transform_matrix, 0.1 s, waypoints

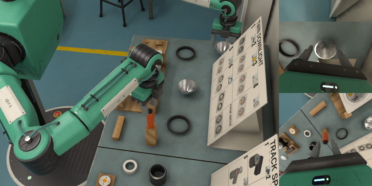R 574 -247 994, 0 1 -100, 40 92 0, 38. L 807 251 853, 0 0 -100, 98 -17 0, 87. Base. Camera 738 -957 1868, -18 65 -74, 98 19 -6
right matrix: -0.915 0.403 0.000 0.574 0.403 0.915 0.005 -0.247 0.003 0.005 -1.000 0.994; gripper: 0.038
left matrix: 0.173 0.985 -0.001 0.807 0.985 -0.173 0.001 0.251 0.001 -0.001 -1.000 0.853; gripper: 0.087
base: 0.000 0.000 0.000

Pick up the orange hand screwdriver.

right matrix: -0.916 0.401 -0.001 0.575 0.401 0.916 0.006 -0.248 0.003 0.005 -1.000 0.956
left matrix: 0.173 0.985 -0.005 0.807 0.985 -0.173 -0.001 0.250 -0.002 -0.004 -1.000 0.852
base: 0.000 0.000 0.001
